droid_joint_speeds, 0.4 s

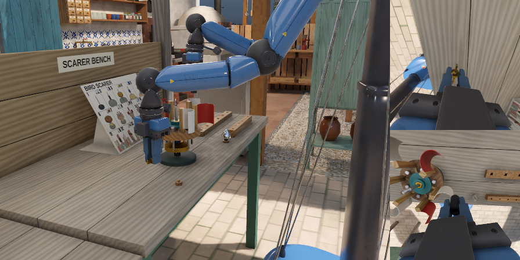R joints -20 20 96 0 -114 19, 524 -53 261, 4 1 -100, 3 -100 -1, 23. L joints 16 25 62 0 -86 50, 562 354 108, 0 0 -100, 91 -41 0, 18. Torso joints 838. Base. Camera 241 1270 464, 20 -94 -27, -98 -20 -2

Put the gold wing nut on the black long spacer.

[-0.12, 0.14, -0.18, 0.01, 0.02, 0.12, 0.87, 0.00, -0.01, 0.23, 0.01, -0.22, 0.71, 0.92, 0.000, 0.000, 0.000, 0.000]
